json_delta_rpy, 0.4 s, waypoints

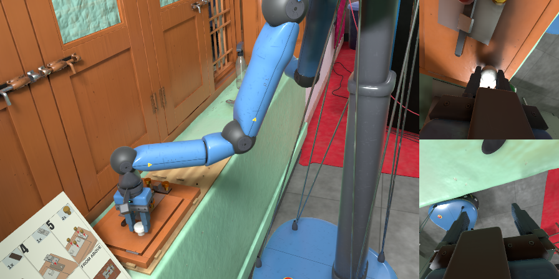R 379 -482 133, 0 0 -100, 0 -100 0, 94. L 408 539 72, 0 0 -100, -95 -30 0, 34. Base. Camera -230 1165 791, 45 -76 -47, -88 -47 -9

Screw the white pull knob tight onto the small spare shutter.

{"right": {"position": {"x": 0.3, "y": 0.6, "z": 0.3}}, "left": {"position": {"x": 0.3, "y": -0.4, "z": -3.3}, "rotation": {"roll": 0.0, "pitch": 0.0, "yaw": -48.7}, "grip": 0.00}}
